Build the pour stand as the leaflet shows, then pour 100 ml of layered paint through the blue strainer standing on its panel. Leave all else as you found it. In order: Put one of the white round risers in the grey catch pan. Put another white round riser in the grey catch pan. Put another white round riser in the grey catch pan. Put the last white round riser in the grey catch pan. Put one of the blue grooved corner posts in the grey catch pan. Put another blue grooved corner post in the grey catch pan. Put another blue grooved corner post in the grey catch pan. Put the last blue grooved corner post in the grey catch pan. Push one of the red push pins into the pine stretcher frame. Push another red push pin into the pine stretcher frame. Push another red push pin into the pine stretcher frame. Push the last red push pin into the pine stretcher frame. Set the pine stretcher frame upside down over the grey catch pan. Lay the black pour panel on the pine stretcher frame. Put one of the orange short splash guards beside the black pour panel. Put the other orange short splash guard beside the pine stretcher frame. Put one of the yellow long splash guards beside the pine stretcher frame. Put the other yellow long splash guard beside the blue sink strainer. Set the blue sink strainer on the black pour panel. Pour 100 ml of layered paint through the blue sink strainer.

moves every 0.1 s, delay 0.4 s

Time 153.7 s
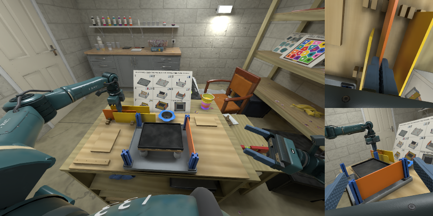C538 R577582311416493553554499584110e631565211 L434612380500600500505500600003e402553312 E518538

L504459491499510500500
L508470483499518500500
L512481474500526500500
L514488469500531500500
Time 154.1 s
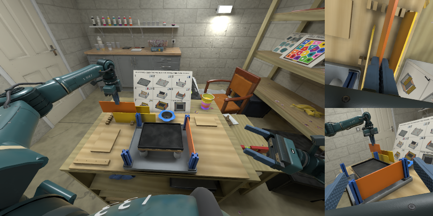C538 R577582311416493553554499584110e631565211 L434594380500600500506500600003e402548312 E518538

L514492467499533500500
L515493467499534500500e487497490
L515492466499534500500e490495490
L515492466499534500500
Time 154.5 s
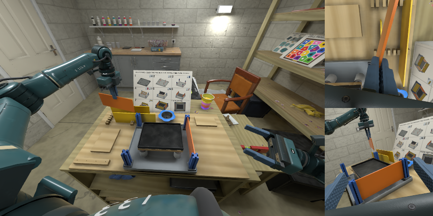C538 R577583311416493553553499584110e631565211 L438582371499600501537500593003e399544310 E518538

L515494467499534500500
L515497467499533500500
L515505467499533500500
L514513469500532500500
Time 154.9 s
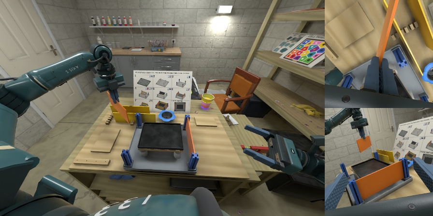C538 R577583311416493553553499584110e631565211 L444578357499600500578501562003e394543306 E518538

L511515476500525499500
L507513484499516499500
L504507492499508500500
hold
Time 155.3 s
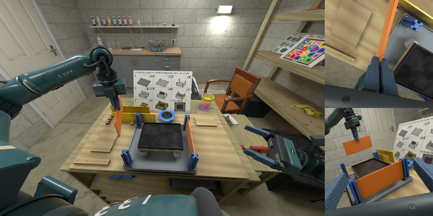C538 R577583311416493553553499584110e631565211 L451579342499600501599501516003e391543303 E518538

L500500500
hold
hold
hold
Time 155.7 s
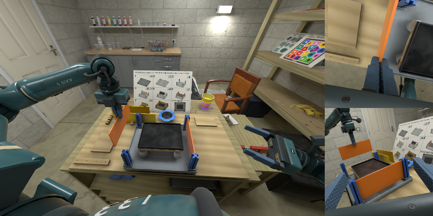C538 R577583311416493553553499584110e631565211 L454583336499600500600501495003e389544301 E518538

L506500499499500500500
L512500498
L516499498498500500500
L518499497497500500500
L517500498497500499500
L514502498
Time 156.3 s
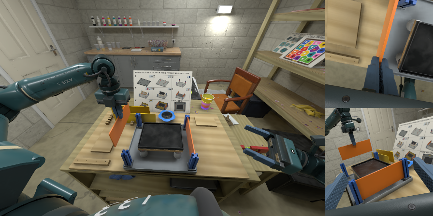C538 R577583311416493553554499584110e631565211 L455583336499600500600501495003e390544302 E518538

L508504499499500500500
L503505500
L500505501
L500504501502500500500
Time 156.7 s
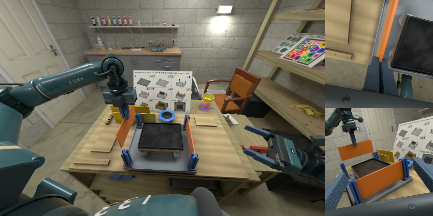C538 R577583311416493553554499584110e631565211 L462583335500600496600500495003e395545307 E518538

L500504499504500500500
L500505497504500499500
L500507497503500499500
L500508499e498498498
